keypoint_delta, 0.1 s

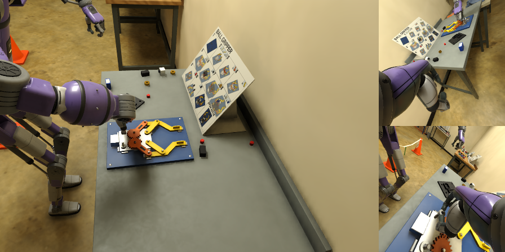R -178 688 659, 1 100 1, -21 -1 98, 5, tips 18 33 106, 19 60 108, 7 45 63, -10 43 56. L -415 618 1231, -1 100 -1, -84 -1 54, 17, tips 17 -25 107, 17 -69 108, 6 -44 74, -10 -40 66. Base. Camera 1575, 7 70 71, 100 -10 0

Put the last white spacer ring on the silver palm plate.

R498500500502500503504500494t500506497i501492495r500500500 L500500500496500502504500497t500500500i500500500m500500500r500500499 B500500500
